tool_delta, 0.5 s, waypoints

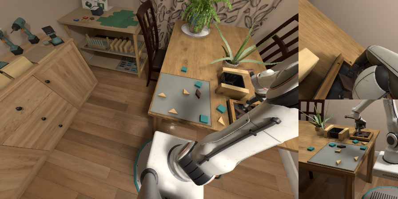R 677 624 304, -1 100 -4, 97 0 -26, 22, tips 21 36 176, 21 97 177, 9 62 97, -14 58 90, -31 56 80. Base. Camera 669, 0 85 52, 100 0 0

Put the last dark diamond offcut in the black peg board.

R502500492496477496499t500500500i500500500m499500506r500500504l501500503 B500500500
